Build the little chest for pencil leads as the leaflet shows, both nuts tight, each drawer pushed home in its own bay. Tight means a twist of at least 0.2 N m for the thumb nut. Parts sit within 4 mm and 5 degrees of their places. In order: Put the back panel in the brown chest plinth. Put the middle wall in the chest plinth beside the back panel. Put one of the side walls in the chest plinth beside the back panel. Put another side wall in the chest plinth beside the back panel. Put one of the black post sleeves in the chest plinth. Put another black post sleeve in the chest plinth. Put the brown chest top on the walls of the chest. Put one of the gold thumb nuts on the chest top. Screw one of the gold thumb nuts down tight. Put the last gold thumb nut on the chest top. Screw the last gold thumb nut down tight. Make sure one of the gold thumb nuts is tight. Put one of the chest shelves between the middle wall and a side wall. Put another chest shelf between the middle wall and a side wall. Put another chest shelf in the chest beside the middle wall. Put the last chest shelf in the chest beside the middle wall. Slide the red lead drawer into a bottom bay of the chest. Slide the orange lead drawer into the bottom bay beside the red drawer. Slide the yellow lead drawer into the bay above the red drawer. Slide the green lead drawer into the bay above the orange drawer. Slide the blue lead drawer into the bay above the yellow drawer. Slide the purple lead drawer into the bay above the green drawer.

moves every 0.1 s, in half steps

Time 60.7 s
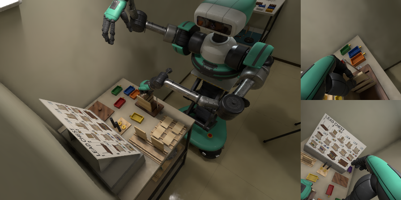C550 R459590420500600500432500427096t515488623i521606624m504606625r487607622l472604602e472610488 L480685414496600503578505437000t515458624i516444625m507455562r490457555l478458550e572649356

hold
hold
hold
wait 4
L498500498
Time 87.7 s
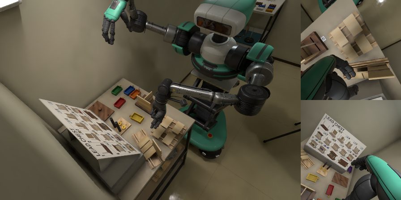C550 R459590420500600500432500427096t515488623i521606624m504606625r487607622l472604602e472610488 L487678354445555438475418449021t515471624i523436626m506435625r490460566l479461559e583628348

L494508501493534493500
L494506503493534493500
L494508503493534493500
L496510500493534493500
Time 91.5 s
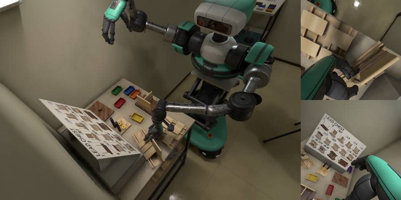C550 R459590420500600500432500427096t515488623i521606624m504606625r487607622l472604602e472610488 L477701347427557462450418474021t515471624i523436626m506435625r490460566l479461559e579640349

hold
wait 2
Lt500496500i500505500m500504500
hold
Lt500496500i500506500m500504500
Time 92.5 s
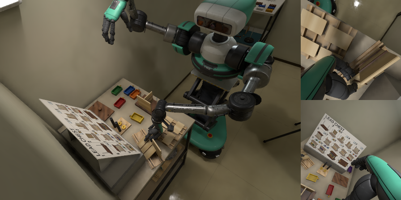C550 R459590420500600500432500427096t515488623i521606624m504606625r487607622l472604602e472610488 L477701347427557462450418474007t515465624i524443625m506442625r490460566l479461559e578640350

Lt500497499i500502500m500502499r500500499
Lt501492497i499505498m500504498r500500497l500500498
Lt501491497m500505498
Lt500494498i499504499m500503499r500500497l501500497
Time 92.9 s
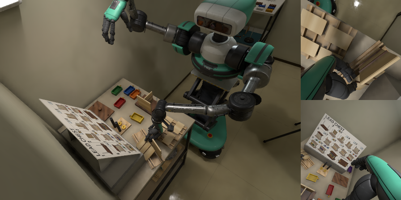C550 R459590420500600500432500427096t515488623i521606624m504606625r487607622l472604602e472610488 L477701347427557462450418474003t515462623i523444625m506445624r490460564l479461558e578640350

Lt500494498m500503499r500500497
Ll501499498
Lt501493498i499504498r500500497l500500498
Ll500500498
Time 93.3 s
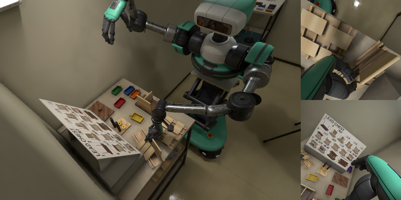C550 R459590420500600500432500427096t515488623i521606624m504606625r487607622l472604602e472610488 L477701347427557462450418474003t515462623i523445625m507445624r490460561l479460555e578640350

Lr500499497l500500498
hold
Lr500499498l500499498
hold
hold
Lr500499499l500499499
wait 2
Li500504499m499503499r499499499
hold
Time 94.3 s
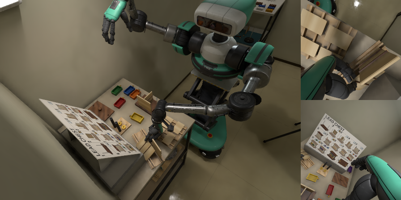C550 R459590420500600500432500427096t515488623i521606624m504606625r487607622l472604602e472610488 L477701347427557462450418474002t515462623i524444625m506445624r490458556l478458551e578640350

hold
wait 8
L496500502
L495500507
L491498513
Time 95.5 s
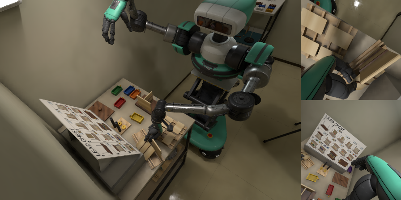C550 R459590420500600500432500427096t515488623i521606624m504606625r487607622l472604602e472610488 L476701347427557462450418474002t515462623i524444625m506445625r489458556l478458551e578640350

L490496517
L490498519
L490500519
L488500520
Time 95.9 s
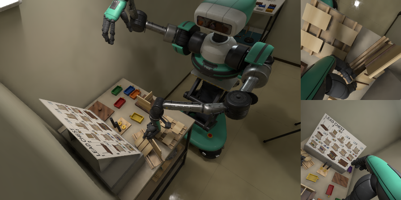C550 R459590420500600500432500427096t515488623i521606624m504606625r487607622l472604602e472610488 L474701351427557462450418474002t515462623i524444625m506445625r489458556l478458551e575640352

L488498520e485494510
L490498519
L490500519
L490496515
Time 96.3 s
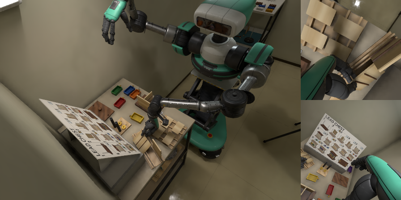C550 R459590420500600500432500427096t515488623i521606624m504606625r487607622l472604602e472610488 L472701355427557462450418474002t515462623i524444625m506445625r489458556l478458551e572640354

L494498515
L495498511
L497498506
hold
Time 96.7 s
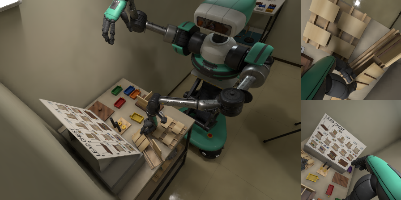C550 R459590420500600500432500427096t515488623i521606624m504606625r487607622l472604602e472610488 L470701358427557462450418474002t515462623i524444625m506445625r489458556l478458551e571640356

hold
L500498502
hold
hold
L500500500
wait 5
L500496500500502498500t501494498i499505498m500504498
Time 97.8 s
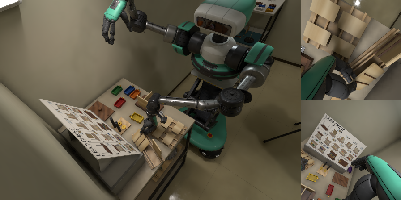C550 R459590420500600500432500427096t515488623i521606624m504606625r487607622l472604602e472610488 L470701358427557462450418474002t515462623i524444625m506445625r489458556l478458551e571640356

L502492500502502498500
L502486500505504495500
L502484500507506493500
L502482500507506493500
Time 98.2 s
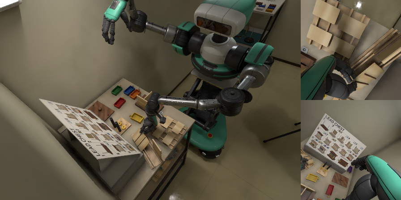C550 R459590420500600500432500427096t515488623i521606624m504606625r487607622l472604602e472610488 L470699358428560465447420473002t515463623i524445625m506446624r489458556l478458551e570639356

L504484502505504493500
L506486503505502491500
L509490505507500489500
L511492505507500489500
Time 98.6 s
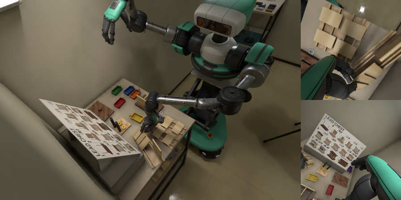C550 R459590420500600500432500427096t515488623i521606624m504606625r487607622l472604602e472610488 L472696359432567470440425470002t515463623i524445625m506446624r489458556l478458551e570638357

L511494505507500489500
L511492507507500489500
L511494507505500489500
L511498507505500491500
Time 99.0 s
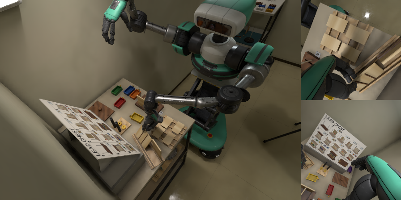C550 R459590420500600500432500427096t515488623i521606624m504606625r487607622l472604602e472610488 L474695360437573474435432467002t515463623i524445625m506446624r489458556l478458551e568638358

L509502505503500494500
L504508502
L500514500
L500514500
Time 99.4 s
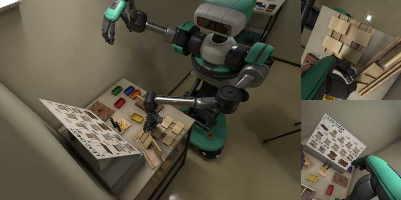C550 R459590420500600500432500427096t515488623i521606624m504606625r487607622l472604602e472610488 L475697361439575475433434466002t515463623i524445625m506446624r489458556l478458551e568639358

L500512500
L502508500
L502506500
hold
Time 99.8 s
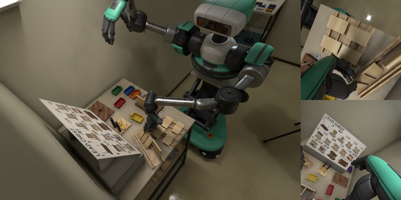C550 R459590420500600500432500427096t515488623i521606624m504606625r487607622l472604602e472610488 L476699361439575475433434466002t515463623i524445625m506446624r489458556l478458551e568640358

hold
hold
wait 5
Lt500506500i500501500m500501500l501500500
Lt500505499i500501500m500501500
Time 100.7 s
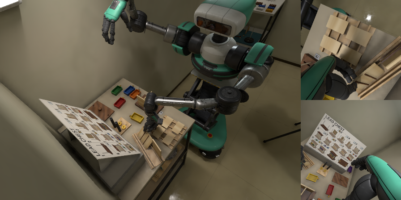C550 R459590420500600500432500427096t515488623i521606624m504606625r487607622l472604602e472610488 L476699361439575475433434466005t515465623i524445625m506446624r489458556l478458551e568640358

Lt501504499i500499500m500499500
Lt500506500i500499500m500499500
Lt499503501
Lt499501501
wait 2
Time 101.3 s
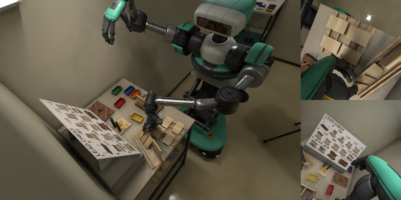C550 R459590420500600500432500427096t515488623i521606624m504606625r487607622l472604602e472610488 L476699361439575475433434466010t515470624i524445625m506445624r489458556l478458551e568640358

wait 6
L498500500
hold
L498502498
L496504498
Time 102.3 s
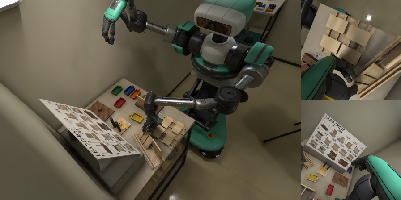C550 R459590420500600500432500427096t515488623i521606624m504606625r487607622l472604602e472610488 L475699360439575475433434466010t515470624i524445625m506445624r489458556l478458551e568640359

L496506498e495496507
L496506498
L496504497
L498506496
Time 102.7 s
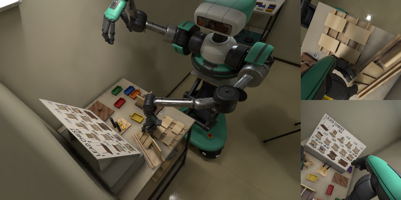C550 R459590420500600500432500427096t515488623i521606624m504606625r487607622l472604602e472610488 L474701360439575475433434466010t515470624i524445625m506445624r489458556l478458551e567640360

L498502496
L498502498
hold
hold
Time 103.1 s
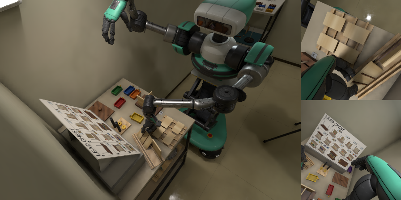C550 R459590420500600500432500427096t515488623i521606624m504606625r487607622l472604602e472610488 L474701359439575475433434466010t515470624i524445625m506445624r489458556l478458551e566641360

hold
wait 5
Lt500496501i500499501m500498501r501502510l500503508
hold
Lt500496500
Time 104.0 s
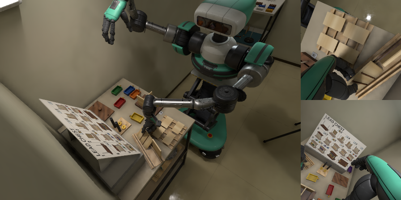C550 R459590420500600500432500427096t515488623i521606624m504606625r487607622l472604602e472610488 L474701359439575475433434466008t515466625i524443626m506444625r490460565l478461558e566641360

Li500501499m500501500
Lt501494498i499504498m500503499r500500499l501499500
Lt500499500i500501500m501500500r499500500l501500500
Lt500495499i499503500m500501500r500500499l500500499
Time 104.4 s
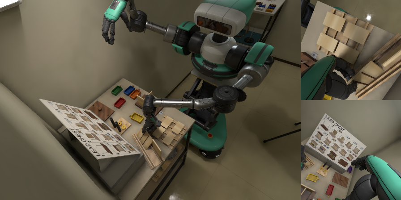C550 R459590420500600500432500427096t515488623i521606624m504606625r487607622l472604602e472610488 L474701359439575475433434466005t515464624i524444625m507445625r490460565l479461559e566641360

Lt501491498i499505499m500503499r500500497l500500497
Lt501491497i499506498
Lt501492498i499506498r500500497
Lt500495499i499505499r500500497l501499498
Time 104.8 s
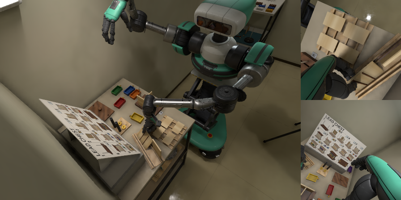C550 R459590420500600500432500427096t515488623i521606624m504606625r487607622l472604602e472610488 L474701359439575475433434466002t515463624i524445626m506445625r490460562l479461556e566641360

Lt500496499i499504499m500502499l501499498
Lt500497499i499503499m500501500r500499497l500499498
hold
Lr499499500
Lt500498500l500500501
Li500502499m499500500r500500502
Lt500499500r500500502l500501502
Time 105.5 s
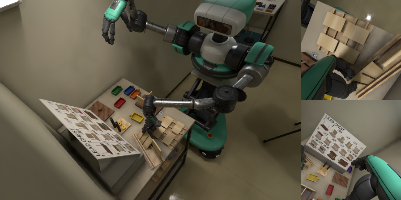C550 R459590420500600500432500427096t515488623i521606624m504606625r487607622l472604602e472610488 L474701359439575475433434466004t515464625i524445626m506446625r490459560l478460554e566641360

L500496500m500499500r500501503l501501502
L502490500l501501502
L502486500i500501500
L500482502r500500501l500500501
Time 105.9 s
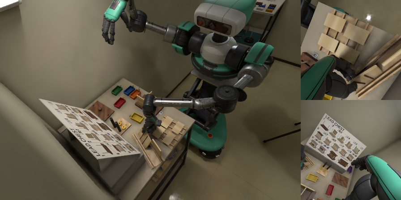C550 R459590420500600500432500427096t515488623i521606624m504606625r487607622l472604602e472610488 L474700359439575475433434466005t515464625i524445625m506444625r490460563l479461557e566640360

L500480502t501499500r500500501l500500501
L500480502
L500482500r500500501l500500501
L500484500
